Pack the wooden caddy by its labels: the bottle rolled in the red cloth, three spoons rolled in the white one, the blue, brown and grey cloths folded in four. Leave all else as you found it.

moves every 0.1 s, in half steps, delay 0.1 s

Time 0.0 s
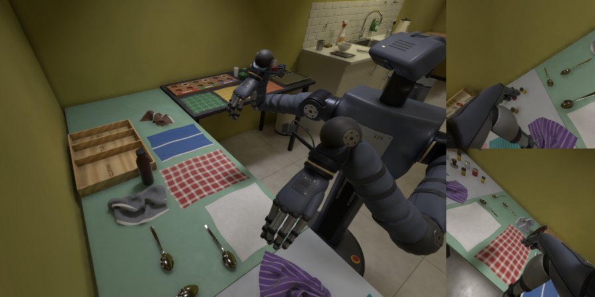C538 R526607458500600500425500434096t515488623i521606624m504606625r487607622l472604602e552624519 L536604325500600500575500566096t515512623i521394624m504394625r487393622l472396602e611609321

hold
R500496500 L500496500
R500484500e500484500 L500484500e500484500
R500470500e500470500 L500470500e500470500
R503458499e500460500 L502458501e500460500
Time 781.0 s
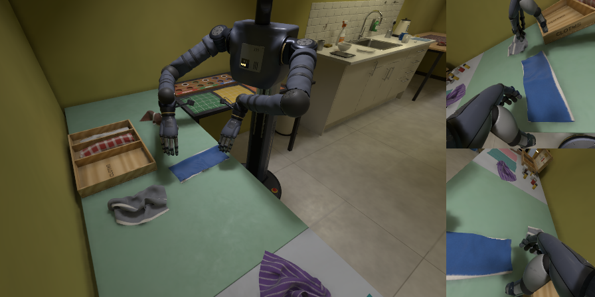C538 R447646455499600508513508401080t515499624i521594625m504594625r487595621l473594607e429599555 L507658471499599511559492580080t515501624i521406626m504406626r487405621l472406607e561579423

R480488573496512498500 L487512511496518498500
R483490572496512498500 L487512511496518500500
R483490572497512501500 L489514512496518500500l500498499
R483492575497512501500 L489516512498518499500
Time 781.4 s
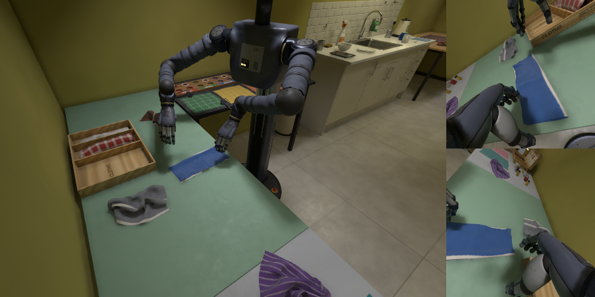C538 R443644471500600505504505400080t515499624i521594625m504594625r487595621l473594607e426595573 L504661474501600507570494572080t515501624i521406626m504406626r487405621l472406607e558579425

R485492576496514498500 L487518511498518499500
R484494578496514498500 L487518511496518498500
R484496573497512501500 L490516511496518498500e483498507
R488498566498510499500 L491514509497514501500e486498506
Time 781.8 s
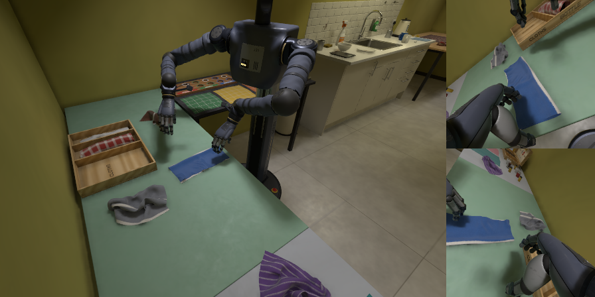C538 R439642487500600501494501400080t515499624i521594625m504594625r487595621l473594607e426588592 L502665476504600505579494561080t515501624i521406626m504406626r487405621l473407608e554580426

R491498552498508499500 L492512507497512501500
R494500537500506500500 L497510505498508499500
R497500523500504500500 L499506502500504500500
L498502499500502500500
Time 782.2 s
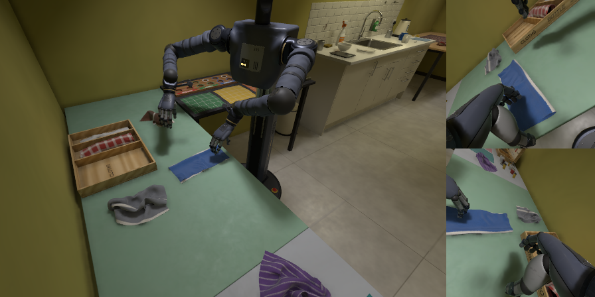C538 R438642498500600500488500401080t515499624i521594625m504594625r487595621l473594607e427582601 L500668478504600503583495555080t515501624i521406626m504406626r487405621l473407608e553580427

R499500502
L500500500
R500500500
Lt500501500i500511501m500510500r500511500l496499500
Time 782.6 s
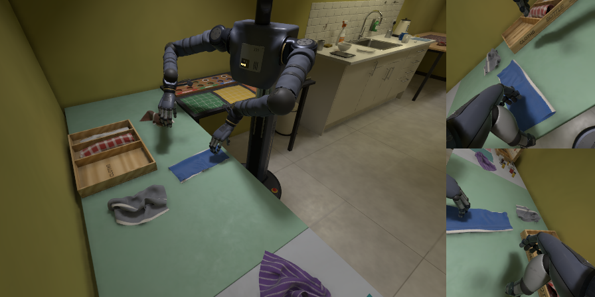C538 R437642499500600500487500401080t515499624i521594625m504594625r487595621l473594607e427582601 L500668478504600503584495554080t515501624i521406626m504406626r487405621l473407608e553580427

Li501511501m499508501r498511501l496504502
Lt500501500i503506501m499505502r496507502l496505502
Li502505501m499505502r498505502l498505502
Li501505501m500505502r499506501
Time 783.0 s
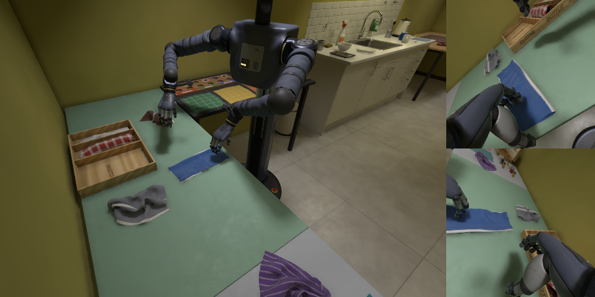C538 R437642499500600500487500401080t515499624i521594625m504594625r487595621l473594607e427582601 L500668478504600503584495554072t515502624i523416627m503414627r484416623l468411610e553580427

Lm500506501r501508501l499502500
Li499506501m500507501r501508500
Li499506500m500508500r501508500l500502500
Li499508500m500508500r501508500l502506501
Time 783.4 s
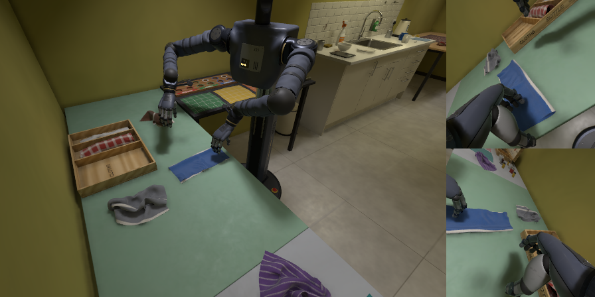C538 R437642499500600500487500401080t515499624i521594625m504594625r487595621l473594607e427582601 L500668478504600503584495554064t515502624i522424628m503423629r485426624l467414610e553580427

Li500508499m501508499r501508500l502507501
Li500507500m501508499r501508499l502506501
Li500507500m501508499r501508499l501504500
Li499507499m500508499r501508499l501503500
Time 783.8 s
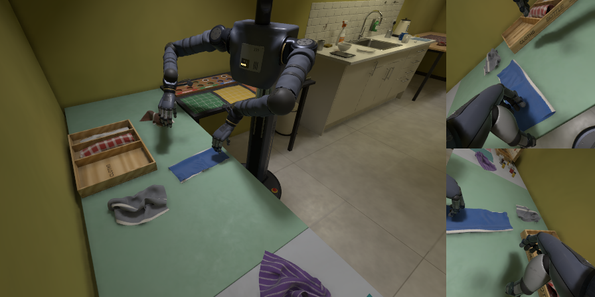C538 R437642498500600500488500401080t515499624i521594625m504594625r487595621l473594607e427582601 L500668478504600503584495554054t515502624i522433628m504433628r486436623l470421611e553580427

L500502500i499509498m500508498r501508499
L500506500i499509498m500508498l501502500
L500510500l501502500
L500514500e508518502
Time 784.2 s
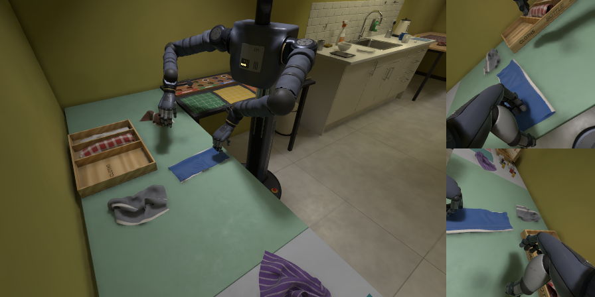C538 R437642498500600500488500401080t515499624i521594625m504594625r487595621l473594607e427582601 L500669478504600503584495554044t515502624i521443626m504443626r487444622l471424611e553581427

L500518500l501502499e512526502
L500520500m500501500e514528503
L502518501l500502499e512522504
L500516500l501503499
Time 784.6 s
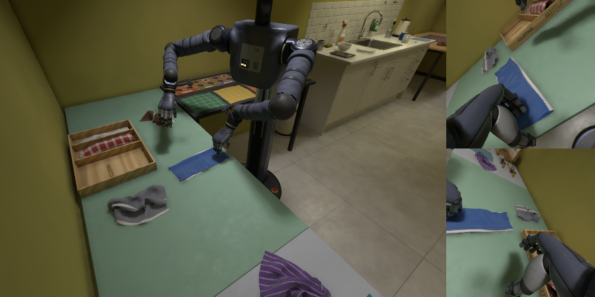C538 R437642498500600500487500401080t515499624i521594625m504594625r487595621l473594607e427582601 L500673478504600503584495554043t515502624i521444625m504444625r488444622l472427610e555586428

L500512500l501503499
L500508500
L500506500
hold
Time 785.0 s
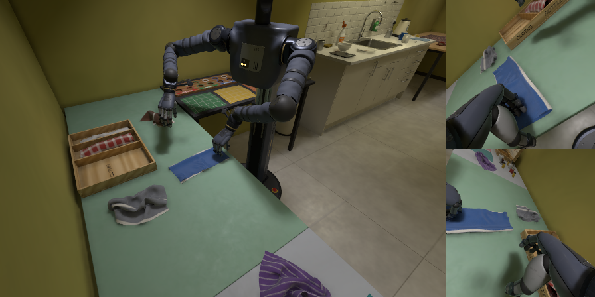C538 R437642499500600500487500401080t515499624i521594625m504594625r487595621l473594607e427582601 L500676478504600503584495554043t515502624i521444625m504444625r488444622l472430609e556588429

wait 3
L500502500
L500504500
L500506500
L502506501
